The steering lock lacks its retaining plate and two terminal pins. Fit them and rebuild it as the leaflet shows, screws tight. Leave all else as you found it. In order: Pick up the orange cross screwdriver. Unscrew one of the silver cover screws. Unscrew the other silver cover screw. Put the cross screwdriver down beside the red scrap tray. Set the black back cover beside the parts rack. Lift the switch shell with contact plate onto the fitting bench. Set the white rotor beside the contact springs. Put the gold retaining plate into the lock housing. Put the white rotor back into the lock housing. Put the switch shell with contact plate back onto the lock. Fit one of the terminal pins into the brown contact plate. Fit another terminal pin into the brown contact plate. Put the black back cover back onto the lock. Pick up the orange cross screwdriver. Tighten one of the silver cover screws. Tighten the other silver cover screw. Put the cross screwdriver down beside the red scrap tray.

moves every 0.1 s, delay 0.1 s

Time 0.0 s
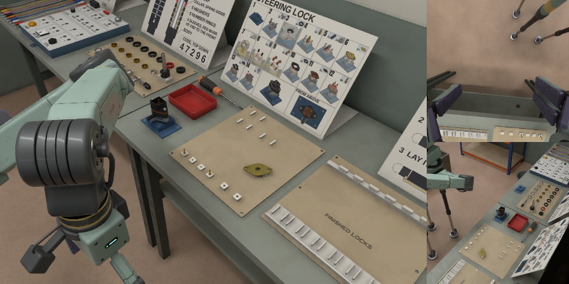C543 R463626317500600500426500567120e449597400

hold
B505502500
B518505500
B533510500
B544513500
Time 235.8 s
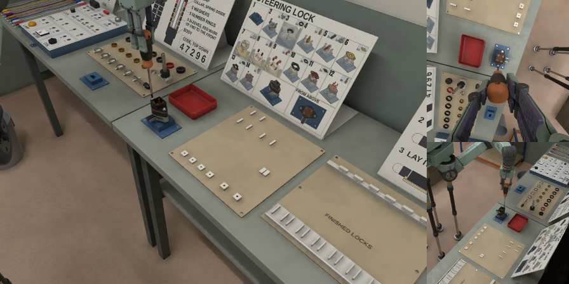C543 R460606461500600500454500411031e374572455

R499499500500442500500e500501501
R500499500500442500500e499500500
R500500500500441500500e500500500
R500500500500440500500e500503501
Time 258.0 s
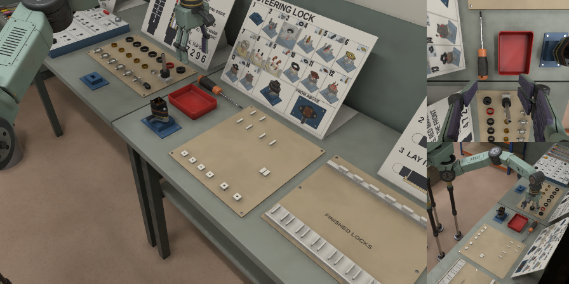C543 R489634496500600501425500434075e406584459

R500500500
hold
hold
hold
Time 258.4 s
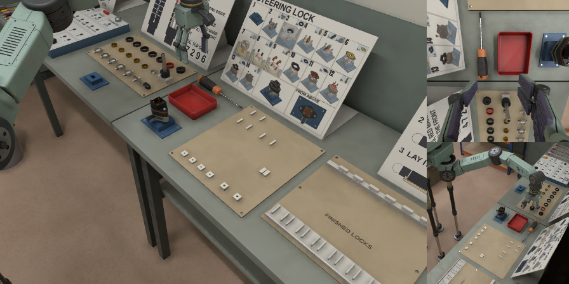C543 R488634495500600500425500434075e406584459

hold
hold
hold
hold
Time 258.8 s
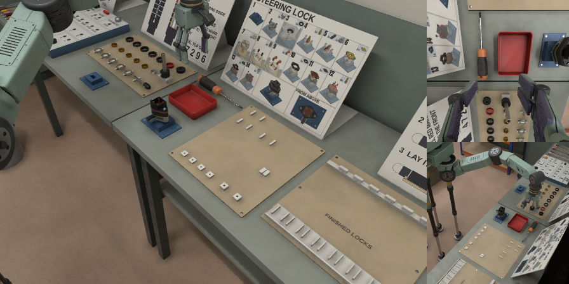C543 R489634495500600500425500434075e407584459

done
